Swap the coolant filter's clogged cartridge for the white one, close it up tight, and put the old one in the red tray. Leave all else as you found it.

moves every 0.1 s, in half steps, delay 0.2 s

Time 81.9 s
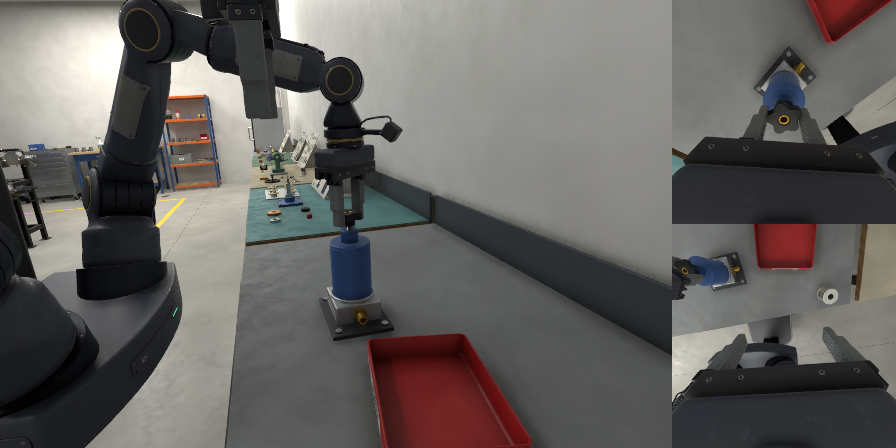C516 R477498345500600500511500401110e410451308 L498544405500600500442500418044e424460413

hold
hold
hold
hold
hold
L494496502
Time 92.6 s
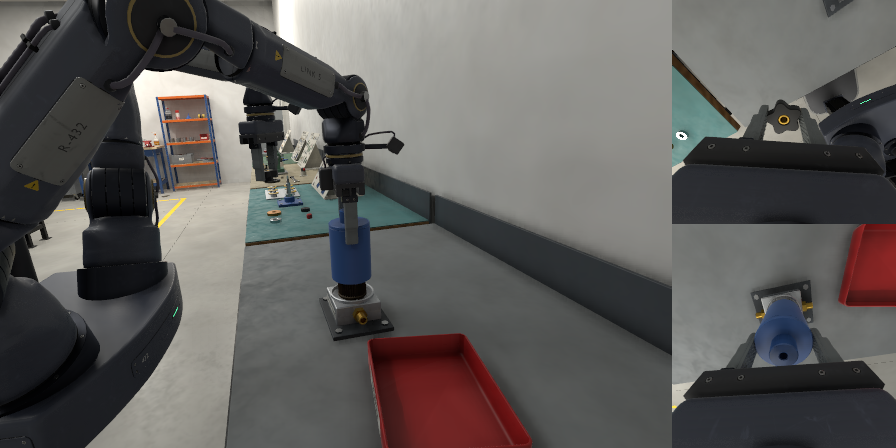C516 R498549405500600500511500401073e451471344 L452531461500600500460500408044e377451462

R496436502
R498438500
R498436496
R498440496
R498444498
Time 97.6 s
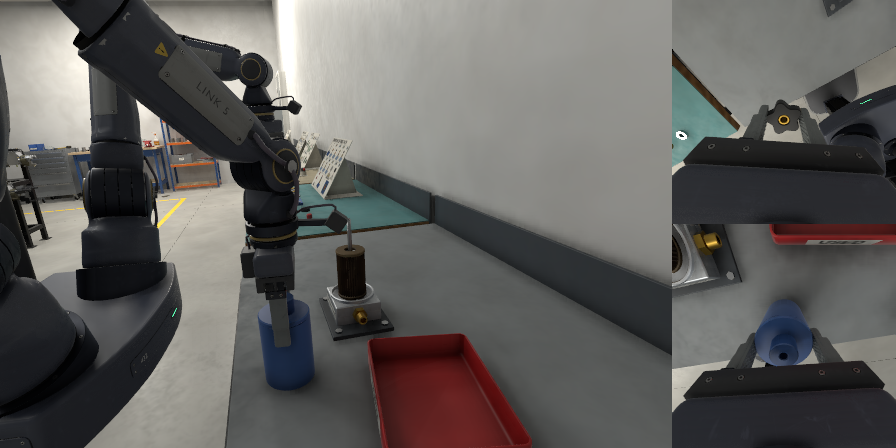C516 R472571365500600500511500401073e436460319 L452531461500600500460500408044e377451462

hold
hold
hold
R498498500
R500496500
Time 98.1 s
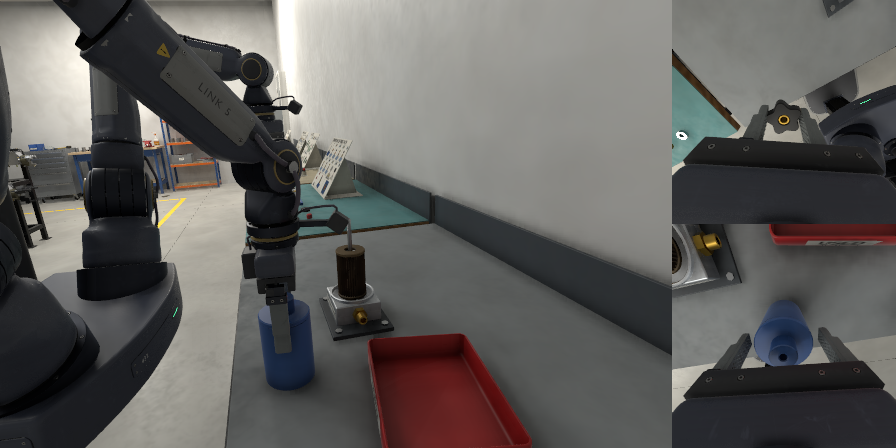C516 R473571365500600500512500401097e436460319 L452531461500600500460500408044e377452462

R498484498
R498470498
R496454498
R496444500
R496438500
R498442498
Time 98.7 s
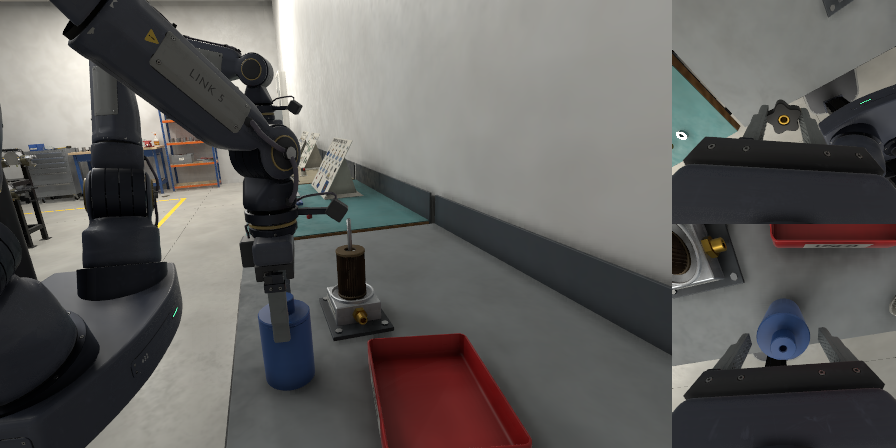C516 R472564365500600500511500401097e431457317 L452531461500600500460500408044e377451462

R498462498
R498486498
hold
hold
hold
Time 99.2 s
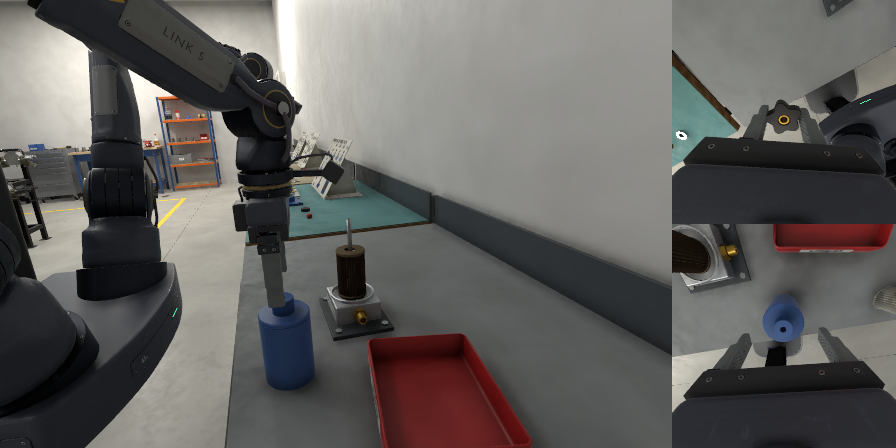C516 R472554365500600500512500401097e426455315 L452531461500600500460500408044e377451462

hold
R498500500
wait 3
R505482510500500500503e508502499
R514464521500500500497
R523444536
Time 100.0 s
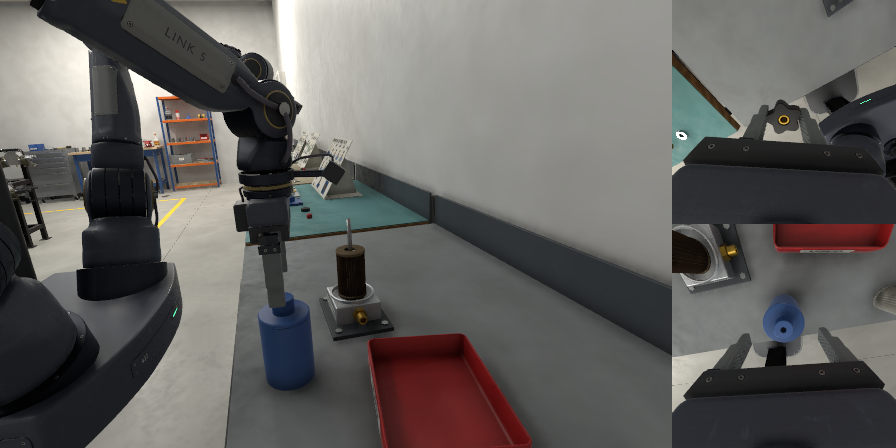C516 R473553365500600500512500401097e427455315 L452531461500600500460500408044e377451462

R528436550500500500496
R533442560
R535460562500500500497
R539470569
R540478575
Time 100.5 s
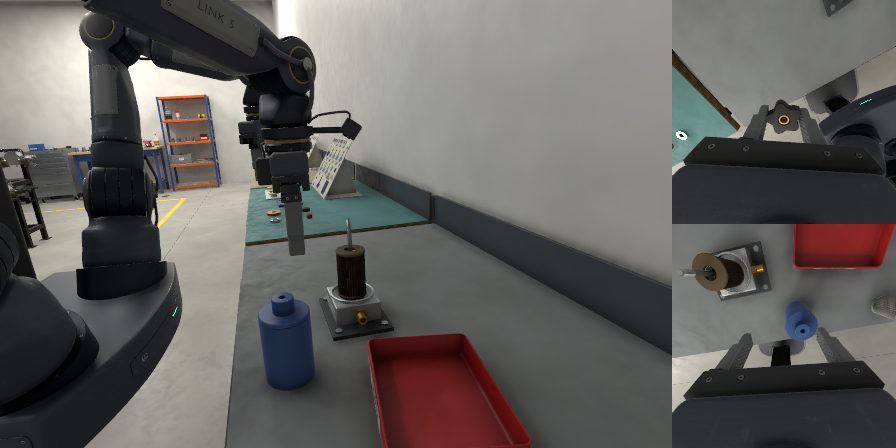C516 R480541376499600500511500401090e430456319 L452531461500600500460500408044e377451462

R540484575
R542490571500500500496
R541508567
R541526559
R534536546
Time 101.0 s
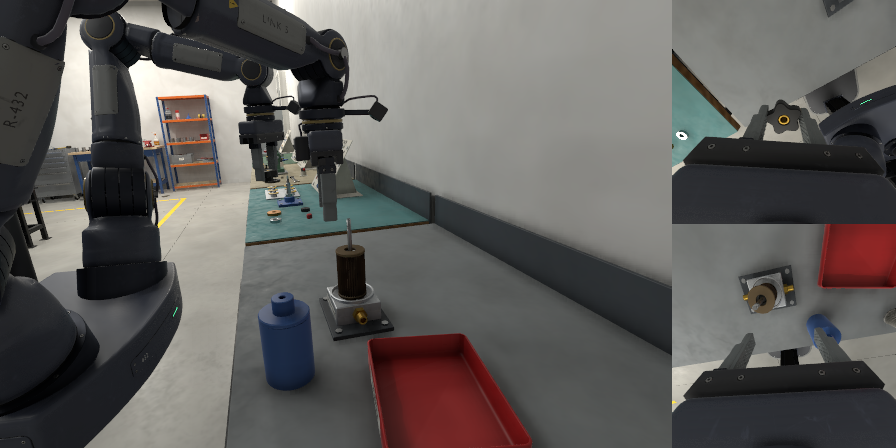C516 R492537397499600500511500401086e444464337 L452531461500600500460500408044e377451462

R526536530
R513522513
hold
hold
hold
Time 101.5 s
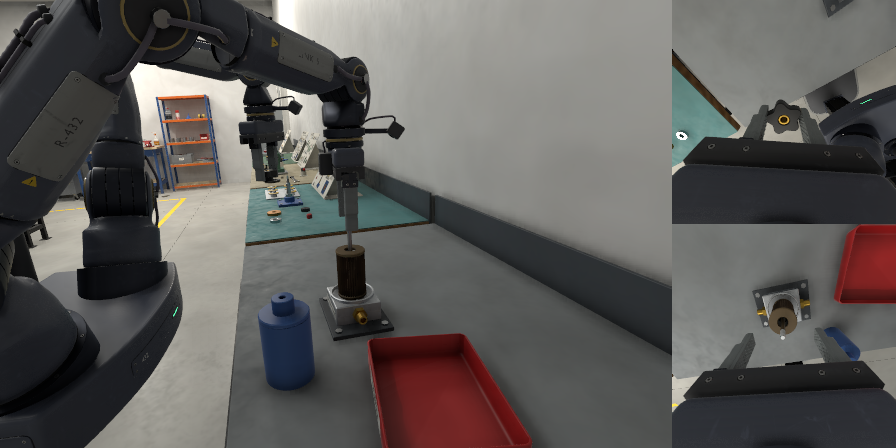C516 R498544405499600500511500401086e450470345 L452531461500600500460500408044e377451462

hold
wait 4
R500512500500500498496
R500528502500500498493
R500542500
R498548496
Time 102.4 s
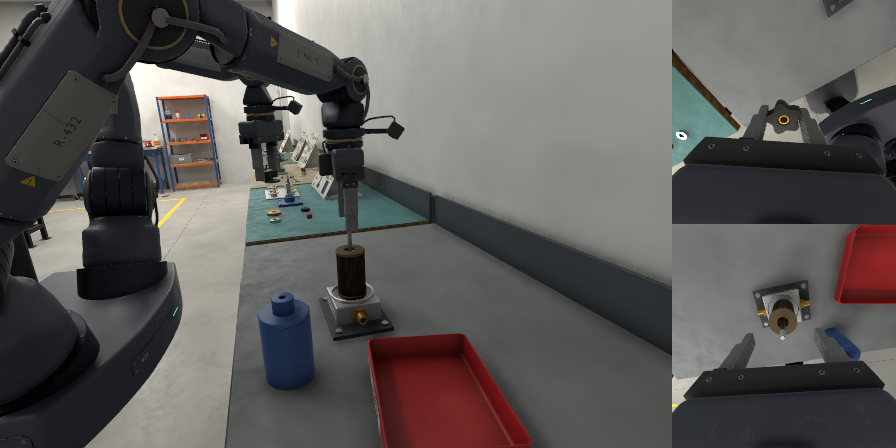C516 R498545405500600500511500401086e450470345 L452531461500600500460500408044e377451462

R498546496500500500493
R498544498500500500496
R498536500e514516499
R498526500
R498516500
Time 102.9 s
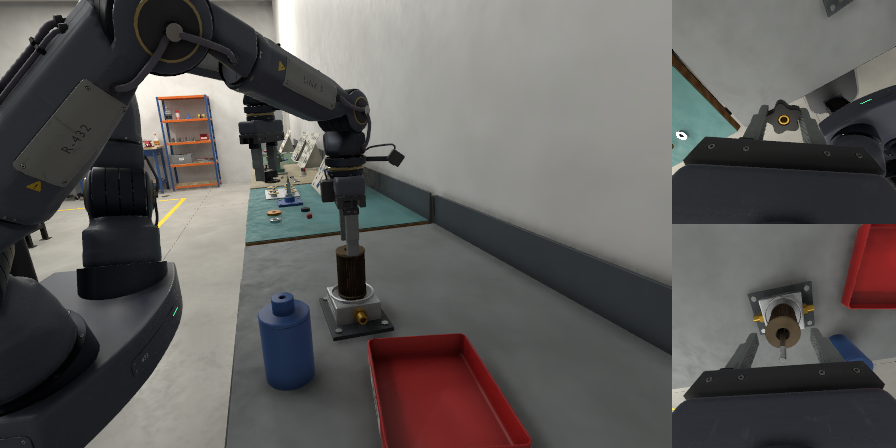C516 R498557405500600499511499401075e453473346 L452531461500600500460500408044e377451462

R498508498
hold
hold
R498498498502500500493
hold
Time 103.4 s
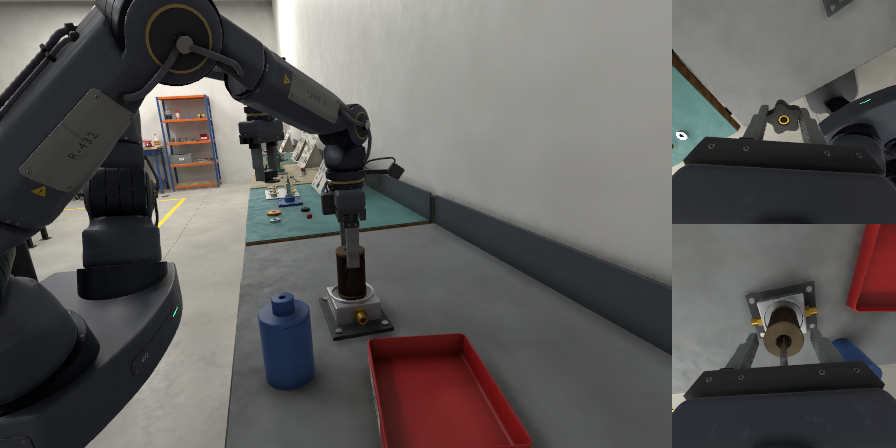C516 R498561405500600499511499401075e454475346 L452531461500600500460500408044e377451462

hold
R500498500500500500504
R500498498500500500493
hold
hold
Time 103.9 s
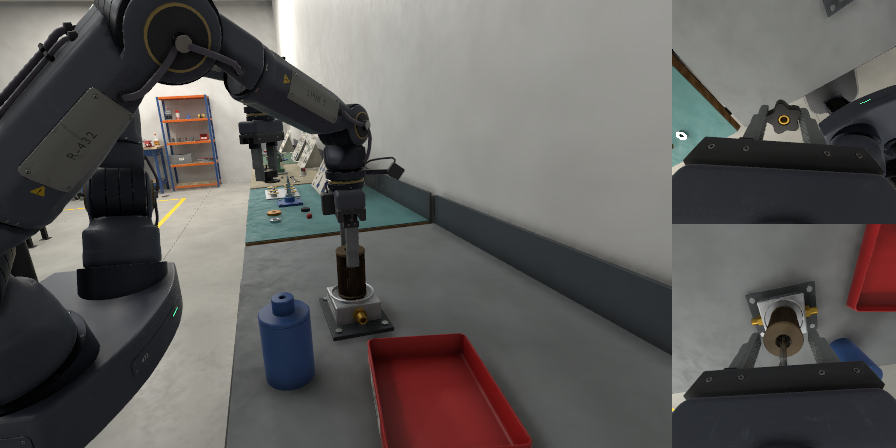C516 R498561405500600500511500401068e454474346 L452531461500600500460500408044e377451462

R498498498500500500493
hold
R498500500500500500493
hold
R498500498500500500493
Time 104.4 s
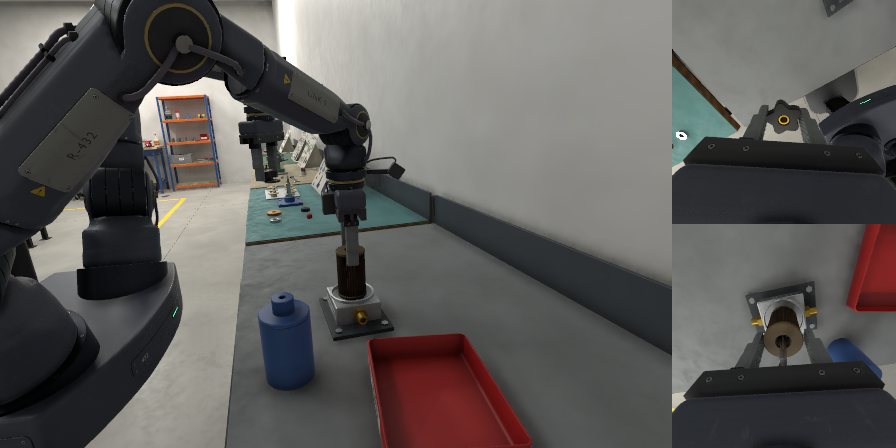C516 R498561405499600500511500401057e454475346 L452531461500600500460500408044e377451462

hold
hold
R498500498500500500504
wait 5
R498496498
R498494500
R498488500
R498484500
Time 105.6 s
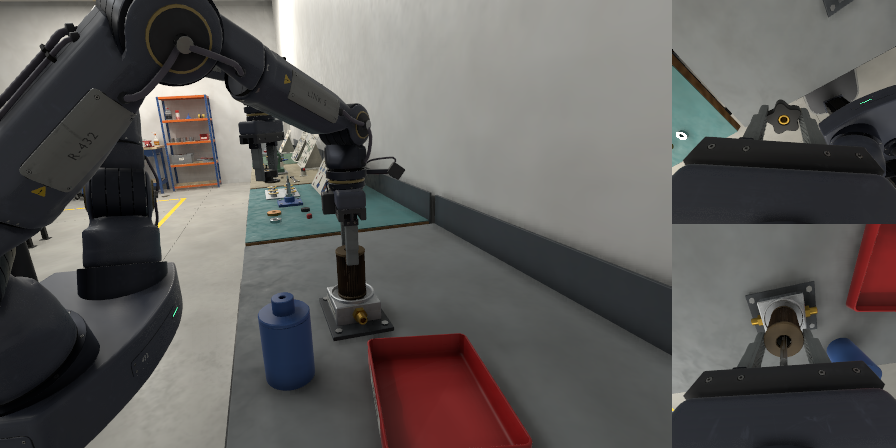C516 R498561405499600499511500401053e454475346 L452531461500600500460500408044e377451462

R498480500
R498478498
R498472498
R498466500
R498456500
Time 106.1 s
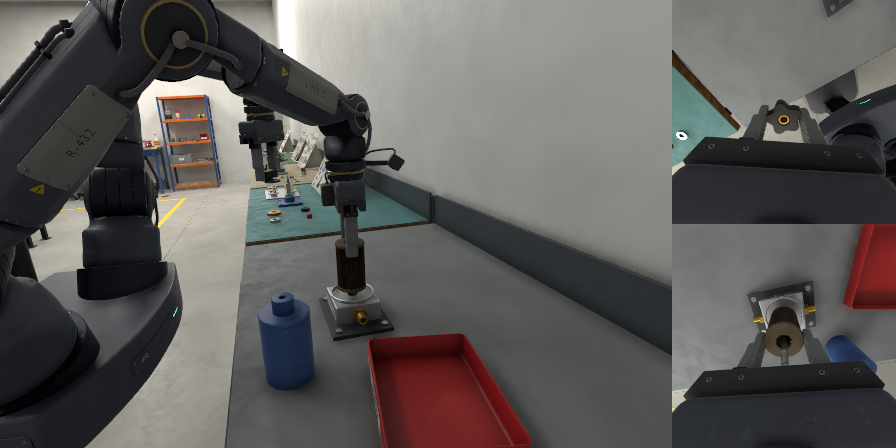C516 R498557405499600499511499401053e454474346 L452531461500600500460500408044e377451462

R498448500
R498440498
R498438498
R498432498
R498434500
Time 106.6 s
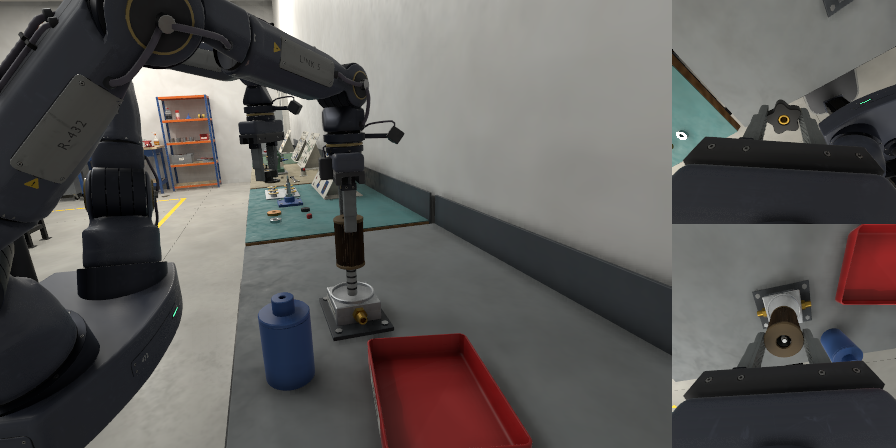C516 R498543405500600500511500401053e450470345 L452531461500600500460500408044e377451462

R498438500
R498444500
R498446498
R500450496
R500460496
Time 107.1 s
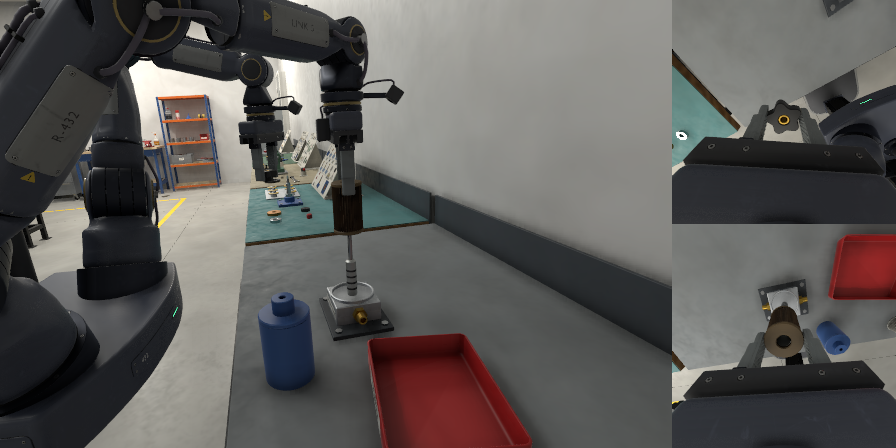C516 R498529406499600500511500401053e448468346 L452531461500600500460500408044e377451462

R500470496
R498482496
hold
R498498498
hold
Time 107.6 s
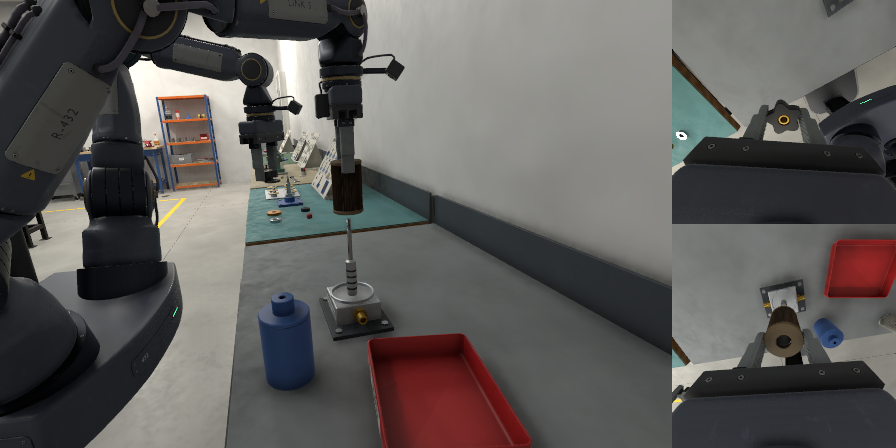C516 R498521405499600499511500401053e446467346 L452531461500600500460500408044e377451462

R500498496
R503496486
R510496471
R516500453
R519504438
R524506422
R527510412
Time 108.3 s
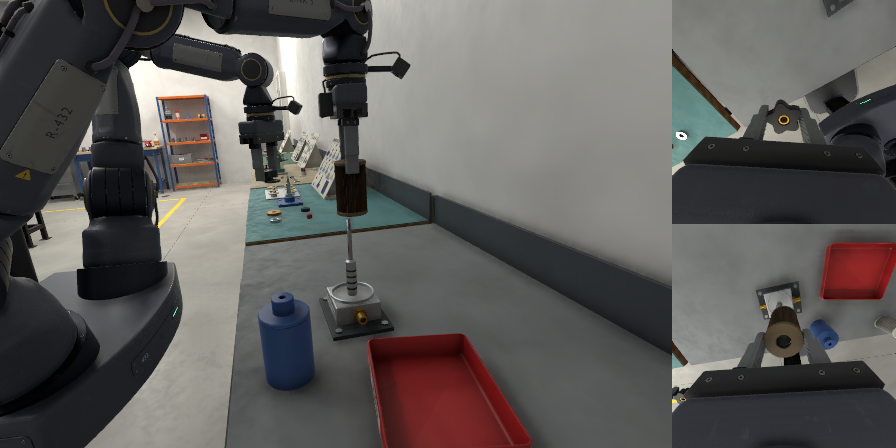C516 R500521400499600500511500401053e446466343 L452531461500600500460500408044e377451462

R531520405e501500440
R529530404
R527540410
R524548416
R522558422
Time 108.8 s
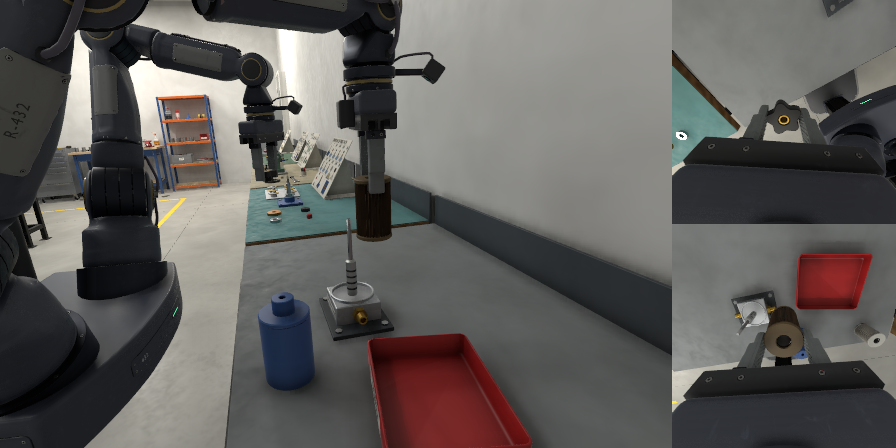C516 R508526378499600500511500401053e446465329 L452531461500600500460500408044e377451462

R520562426
R521564434
R519568438
R518576444
R516580451
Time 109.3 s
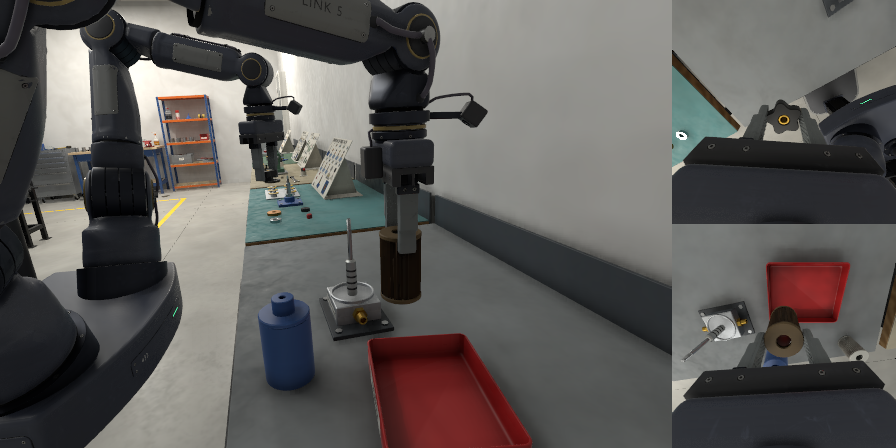C516 R514541358499600500511500401053e448467320 L452531461500600500460500408044e377451462

R513574461
R508566471
R505552482
R503538488
R502530494
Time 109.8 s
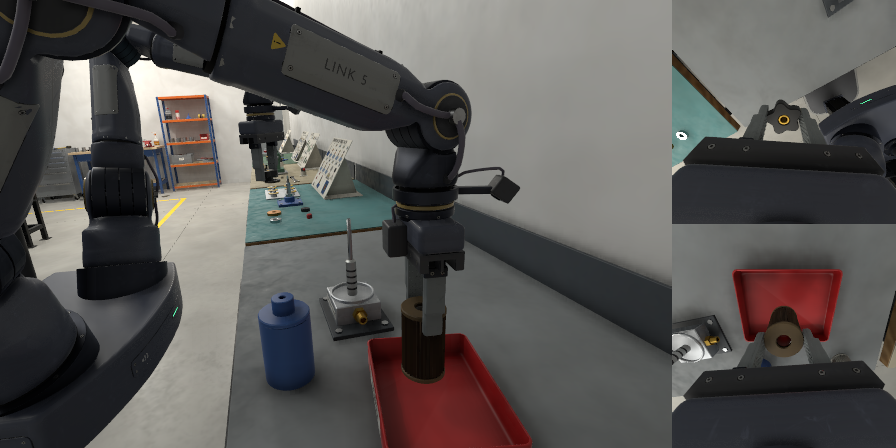C516 R519561347499600500511500401053e453473315 L452531461500600500460500408044e377451462

R498526498
R498522500
R498518500
R500514500
R500508498
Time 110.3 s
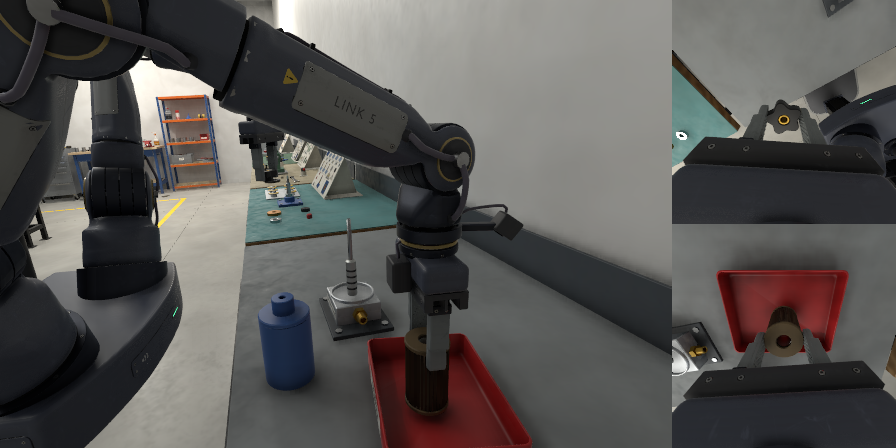C516 R519570345499600500511500401053e455477315 L452531461500600500460500408044e377451462

R500504498
hold
hold
R500504498500500500526
hold
hold
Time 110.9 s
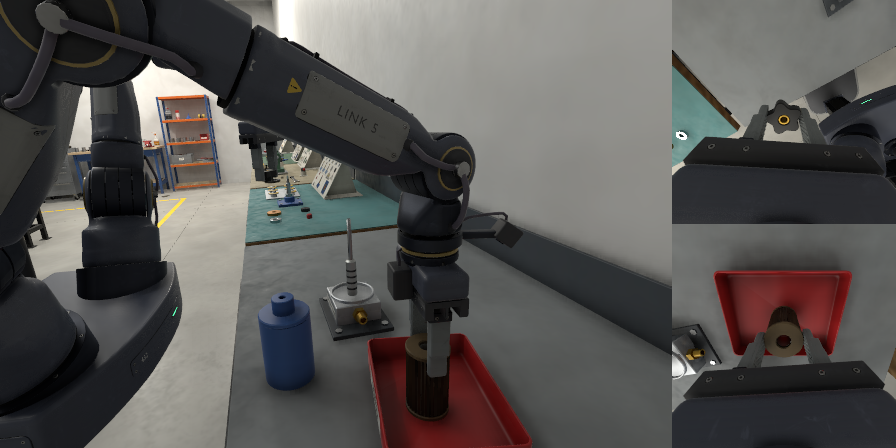C516 R519571345499600500511500401053e456478315 L452531461500600500460500408044e377451462

hold
hold
hold
hold
hold
R498492498
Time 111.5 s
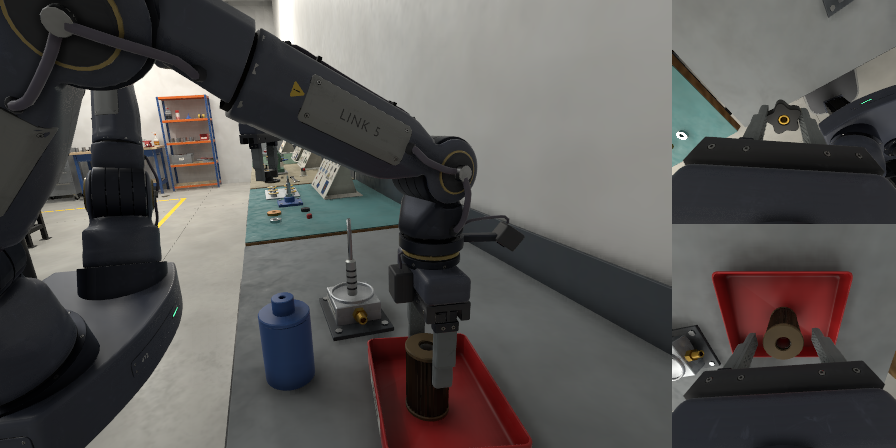C516 R520572345499600500511500401079e456478315 L452531461500600500460500408044e377451462

R498480498
R496468498e489492491
R496458500
R498456500
R498456502
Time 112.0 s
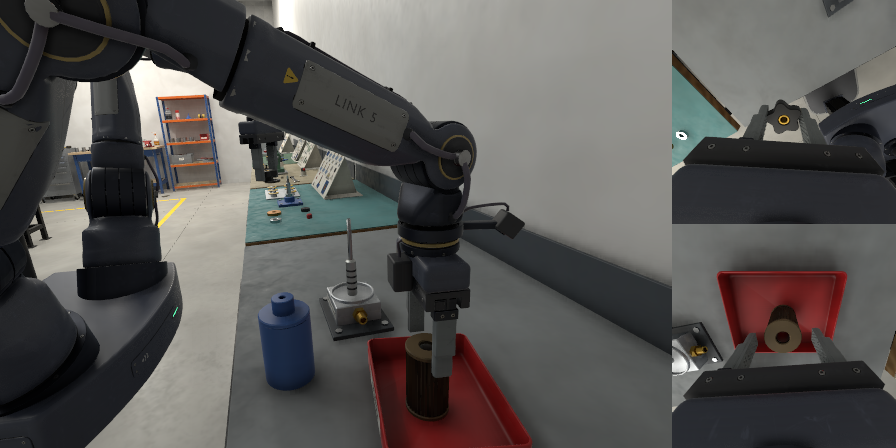C516 R519567345499600500511500401079e454476314 L452531461500600500460500408044e377451462

R498468500
hold
hold
hold
hold
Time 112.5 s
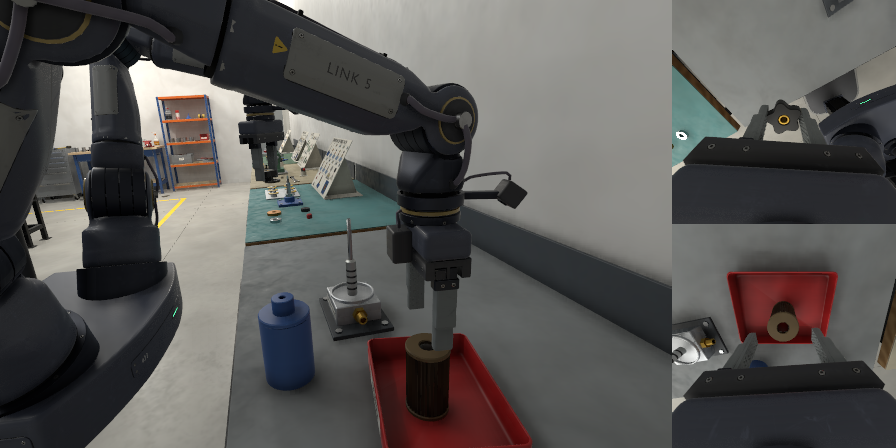C516 R519560345499600500511500401079e453474314 L452531461500600500460500408044e377451462

R483490483
R467482462500500498505
R449474440
R438474427502500500503
R430480419
R425488417
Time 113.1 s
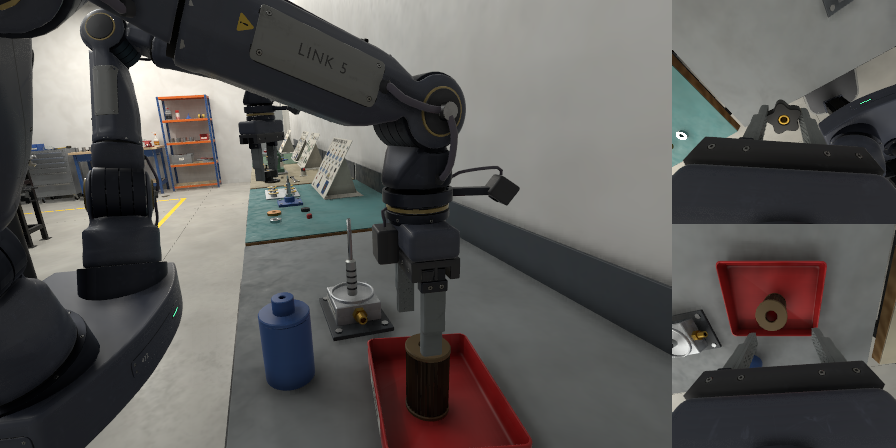C516 R514557338500600499511499401079e446469310 L452531461500600500460500408044e377451462

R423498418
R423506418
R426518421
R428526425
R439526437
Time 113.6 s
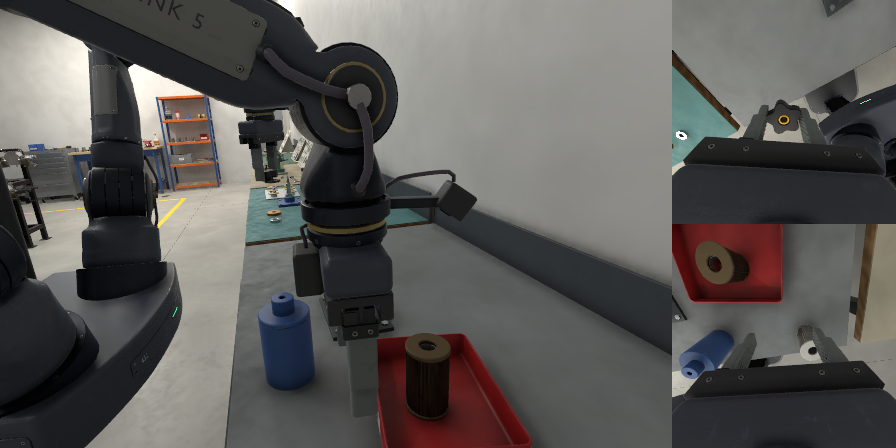C516 R495555317500600500512500401082e427460300 L452531461500600500460500408044e377451462

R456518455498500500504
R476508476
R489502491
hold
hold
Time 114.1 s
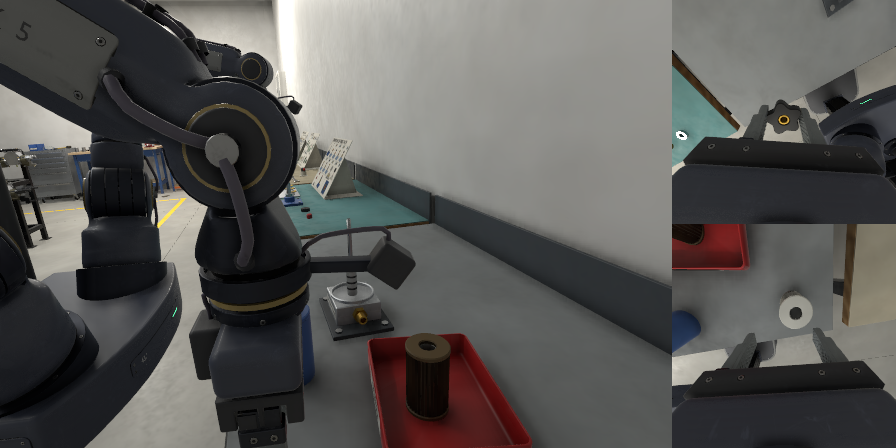C516 R482561303500600500512500401084e417457298 L452531461500600500460500408044e377451462

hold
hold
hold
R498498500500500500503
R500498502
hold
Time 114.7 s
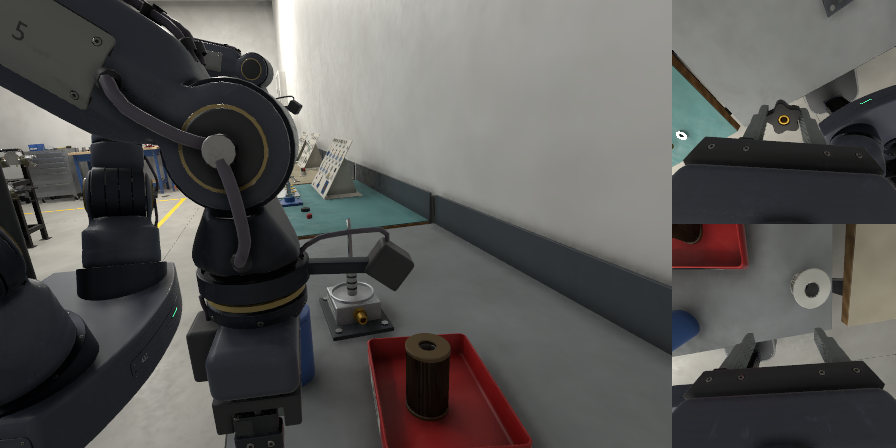C516 R482561303500600500511500401086e417457298 L452531461500600500460500408044e377451462

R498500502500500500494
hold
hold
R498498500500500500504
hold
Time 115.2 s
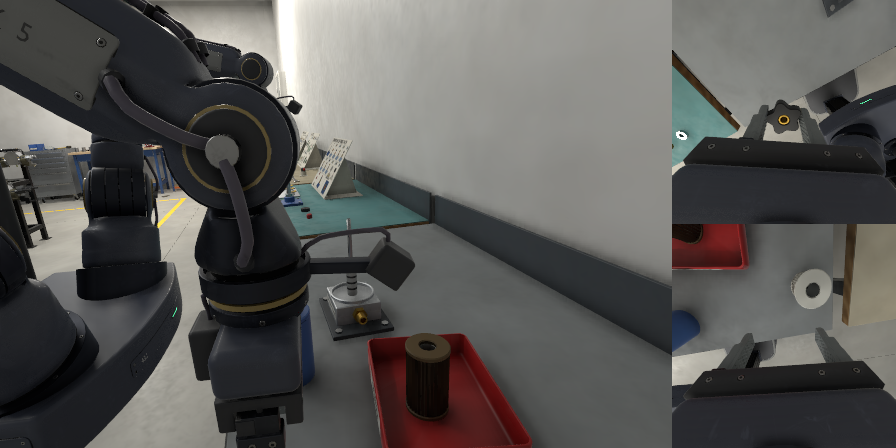C516 R482561303500600500511500401083e418457298 L452531461500600500460500408044e377451462

hold
R507498491
R519498483500500500503
R530498472
R535500465
R536502467
R534506473
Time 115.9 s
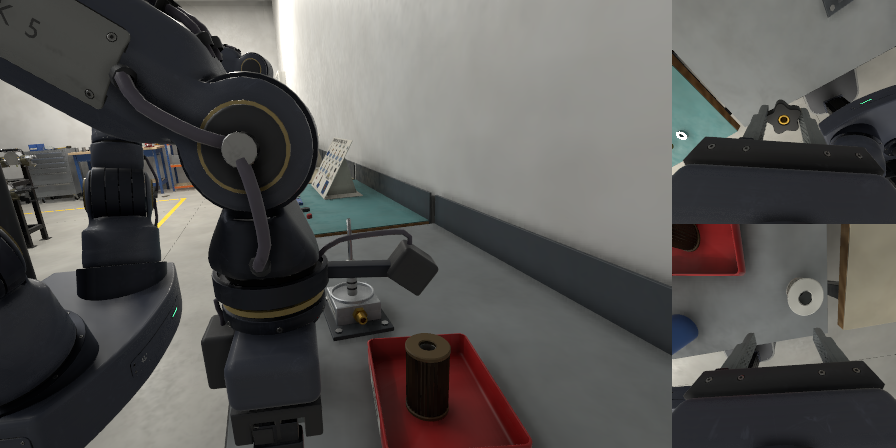C516 R487561299499600500511500401086e422460296 L452531461500600500460500408044e377451462

R533514479
R527522482500500500497
R519532488500500500507
R512540493
R504536498500500498500
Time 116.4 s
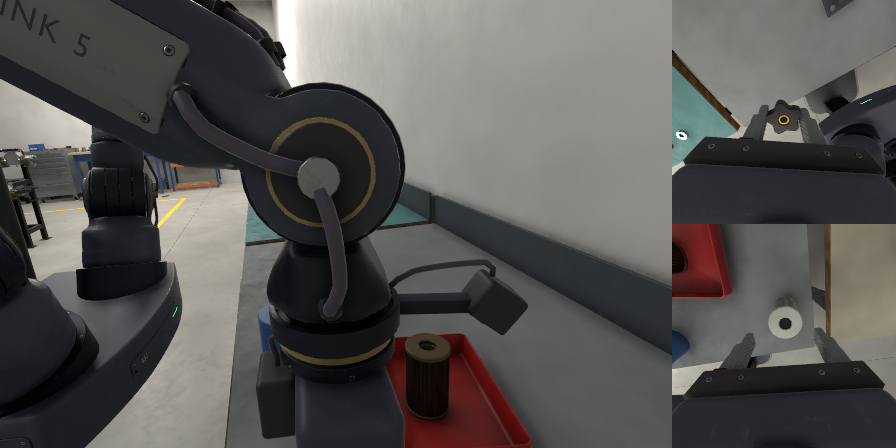C516 R495564293499600500511500401086e428464295 L452531461500600500460500408044e377451462

R498526500
R496512502
hold
hold
R498498500500500500503
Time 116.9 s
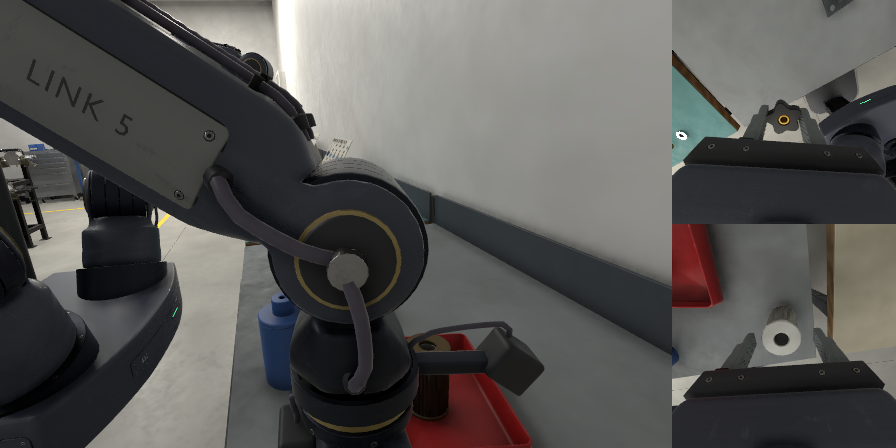C516 R496572292499600500511500401083e433467293 L452531461500600500460500408044e377451462

hold
R498500500500500500496
hold
hold
R498498500500500500507
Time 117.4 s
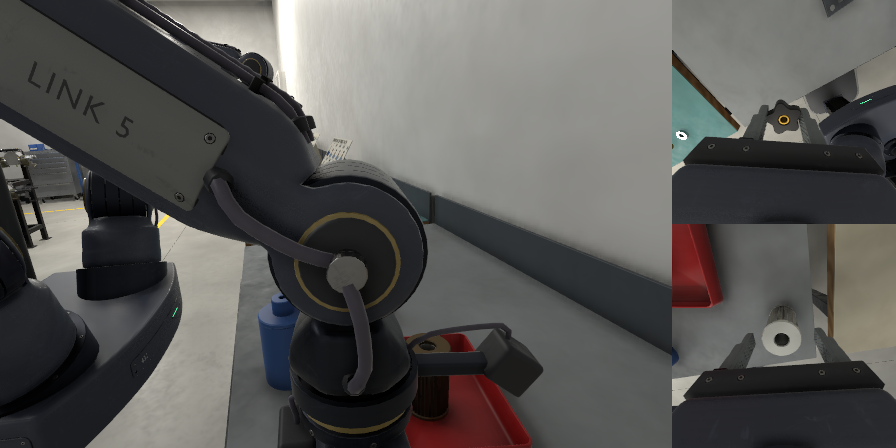C516 R496572292499600500511500401086e433467293 L452531461500600500460500408044e377451462

R500498502500500500493
R500498504
R500500506
R498500504500500498504
hold
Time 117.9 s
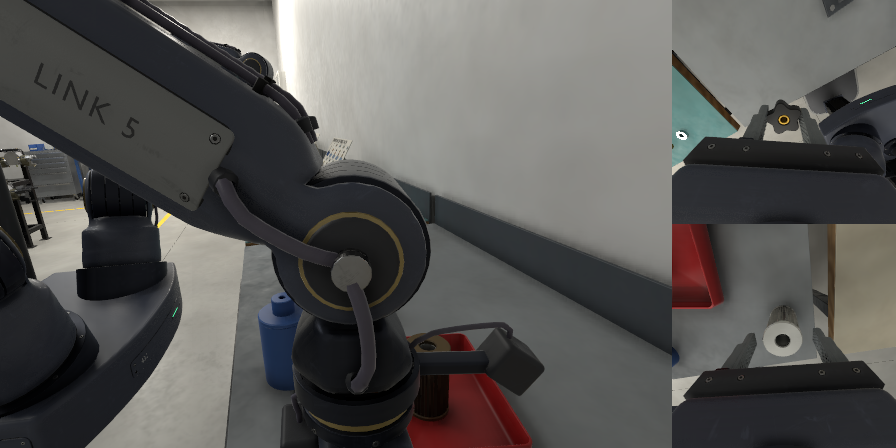C516 R497572293499600500511500401079e433467293 L452531461500600500460500408044e377451462

R498498500500500500500
R498498500500500500493
hold
hold
R498500498500500500504
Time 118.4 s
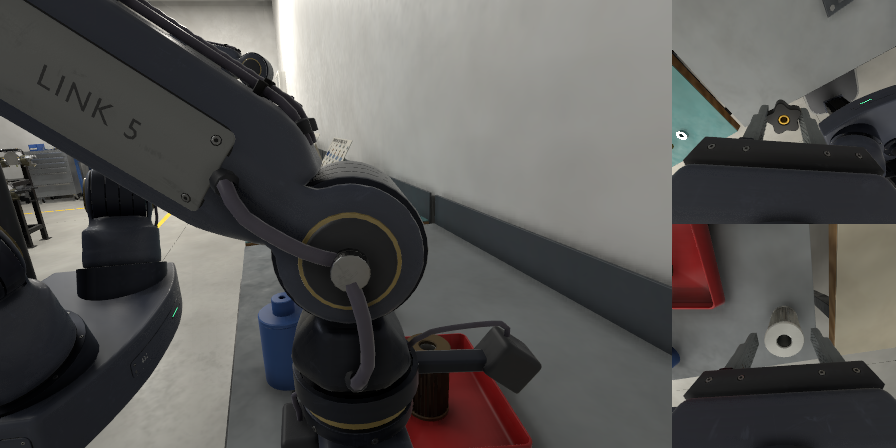C516 R497572293500600500511500401076e433467293 L452531461500600500460500408044e377451462

R498500500500500500493
R498498500
hold
R498498500
hold
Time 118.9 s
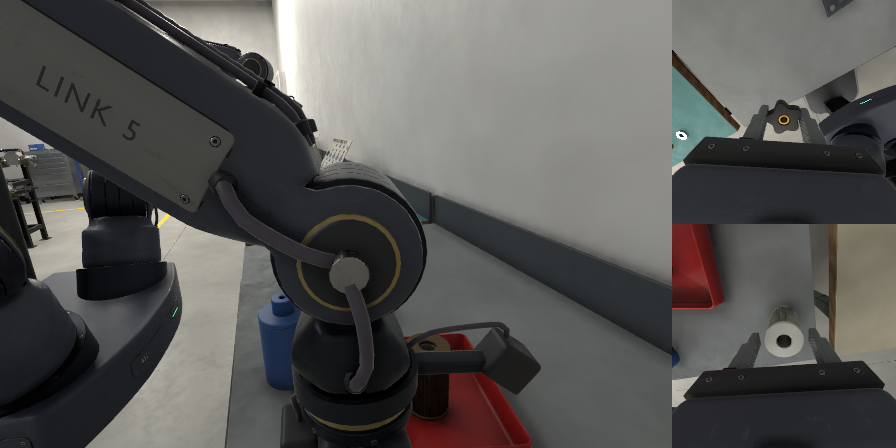C516 R497572293500600500511500401070e433467293 L452531461500600500460500408044e377451462

R498498500500500500493
R498498500
R498498500500500500493
hold
hold
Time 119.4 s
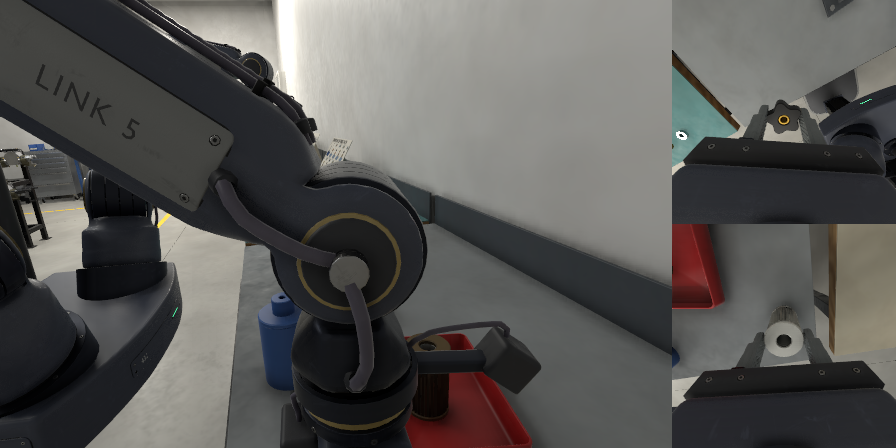C516 R497572293500600500511500401054e433467293 L452531461500600500460500408044e377451462

hold
R498498500500500500493
R498498500500500500504
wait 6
R498494500
R498488502
R496476502
R496468502
R496462504
R499460510
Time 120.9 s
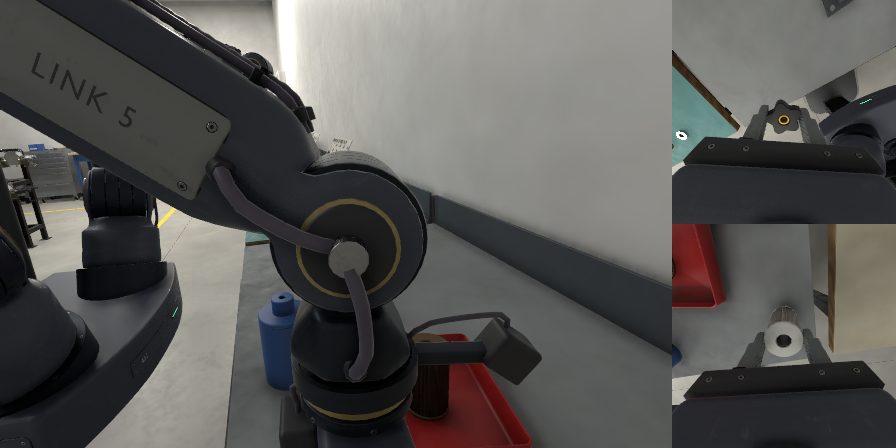C516 R496570293500600500511500401053e432466294 L452531461500600500460500408044e377451462

R499448514
R500438520
R497428534
R494422549
R495420565e477482514
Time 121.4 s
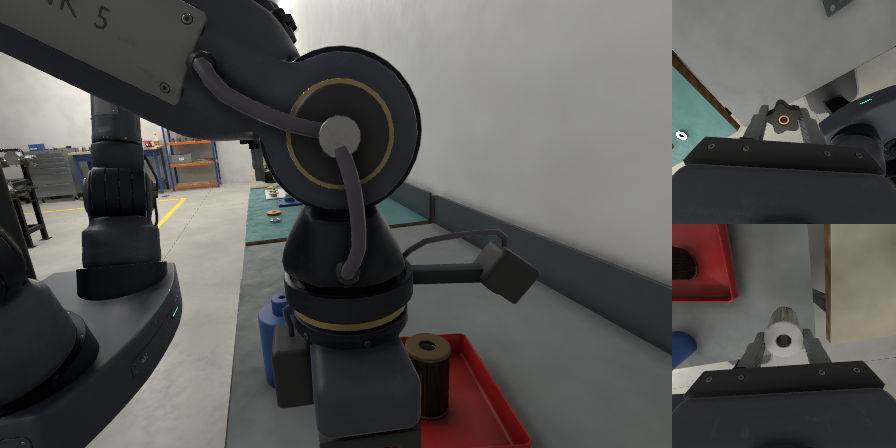C516 R496558296500600500511500401053e427462296 L452531461500600500460500408044e377451462

R498422576
R504428582
R507436586
R505446592
R503456592
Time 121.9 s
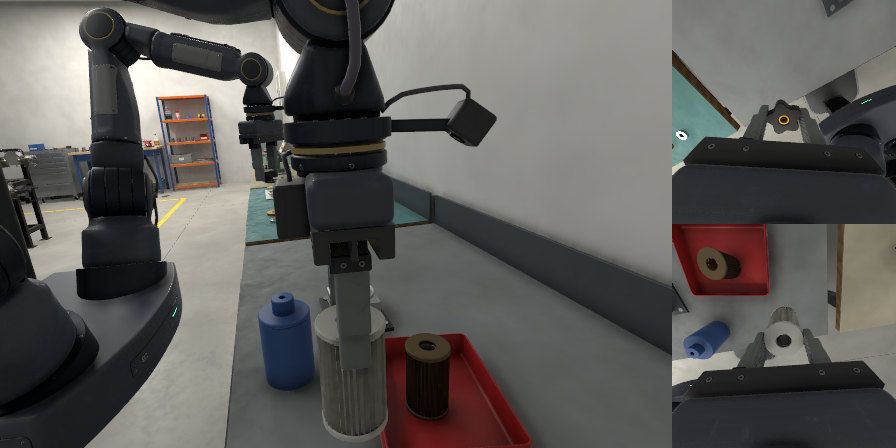C516 R496538313500600500511500401053e422458301 L452531461500600500460500408044e377451462

R505458596
R505462594
R503466596
R500468598
R496470605
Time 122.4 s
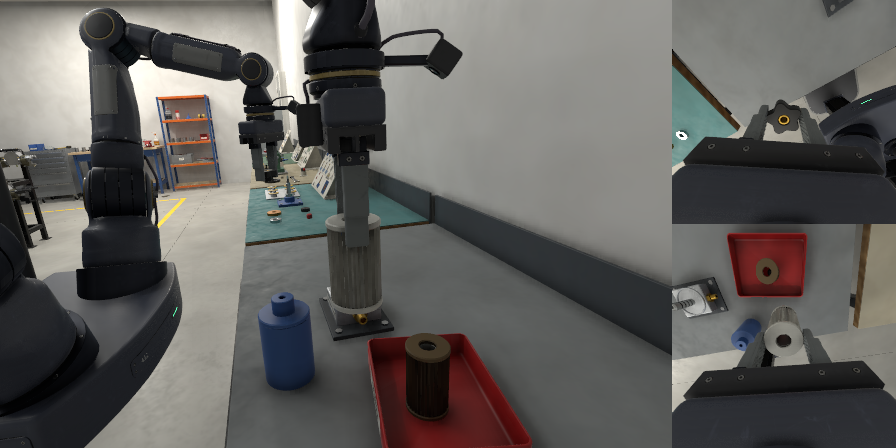C516 R498526337500600500511500401053e427457307 L452531461500600500460500408044e377451462

R496472607
R496476605
R498482604
R496490603
R496496603e539520557
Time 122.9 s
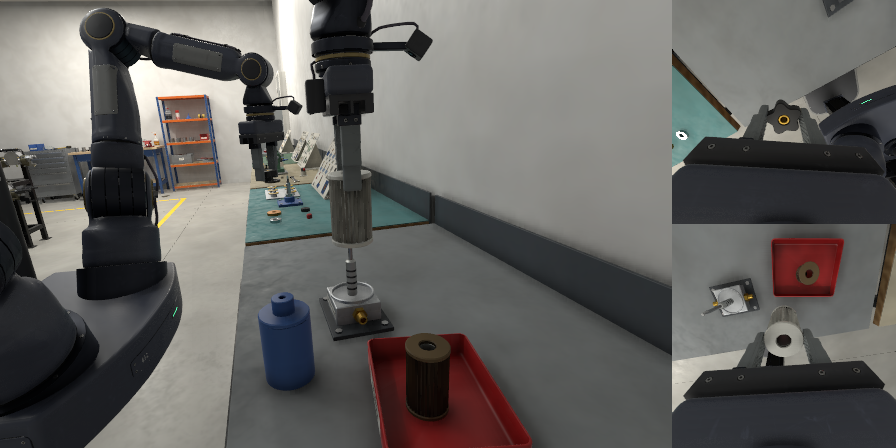C516 R498519364500600500511500401053e435459318 L452531461500600500460500408044e377451462

R498498602
R500498598
R497500591
R496504575
R496506554
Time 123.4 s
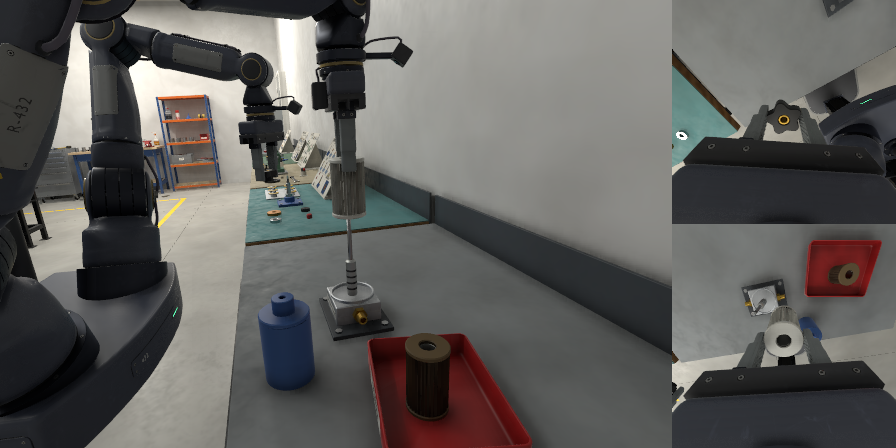C516 R498518391499600500511500401053e444463334 L452531461500600500460500408044e377451462

R497504536
R497502516
hold
R498498498
hold
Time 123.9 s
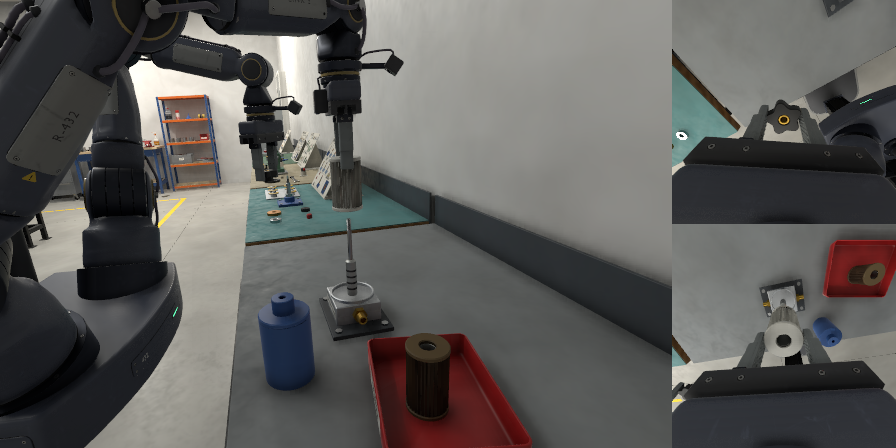C516 R498519405500600500511500401053e447467345 L452531461500600500460500408044e377451462

R498500498
R498506500
R498512500
R500518500
R500524498
R500528498
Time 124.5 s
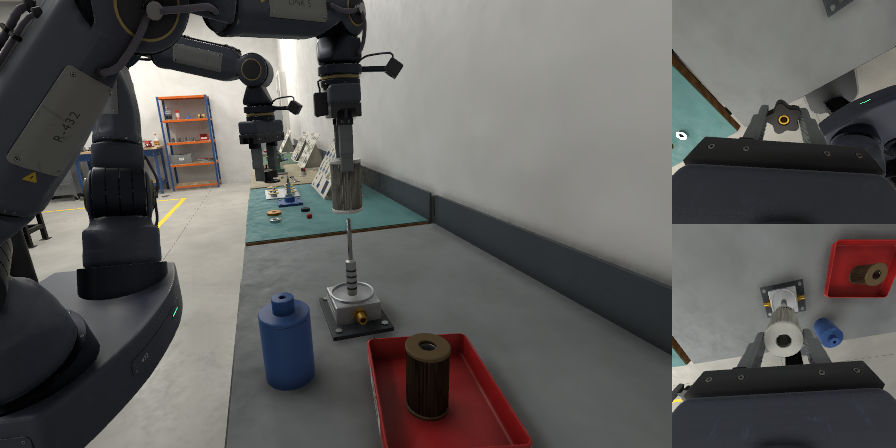C516 R498521405500600500511500401053e447467345 L452531461500600500460500408044e377451462

R498532498
R498538498
R500544500
R500544500
R498542498
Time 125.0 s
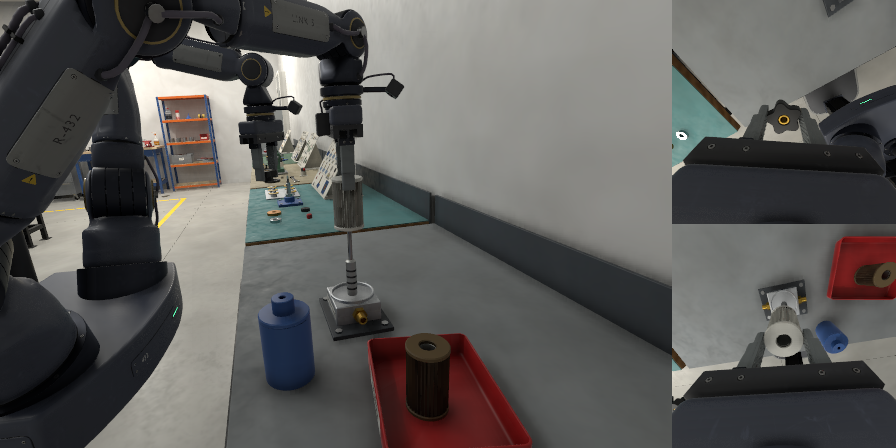C516 R498530405500600500512500401053e449469344 L452531461500600500460500408044e377451462

R498536498
R498534500
R498528500
R496520500
R496510500
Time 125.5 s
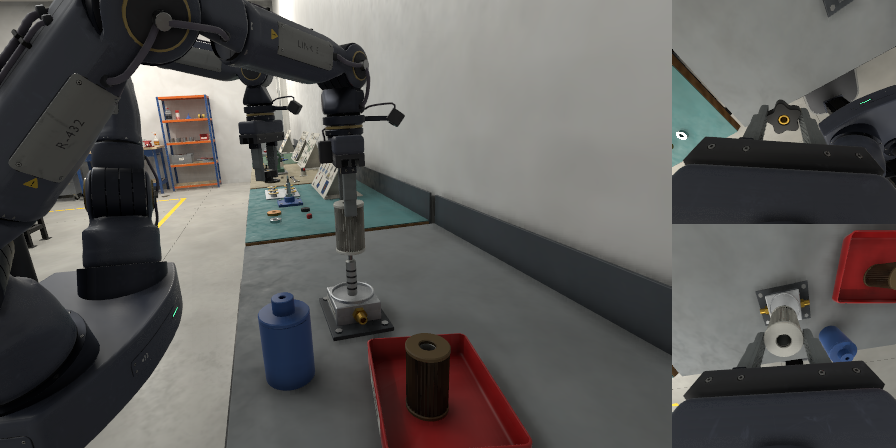C516 R498540406500600500511500401053e450470344 L452531461500600500460500408044e377451462

hold
R498498498
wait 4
R498498496
hold
hold
hold
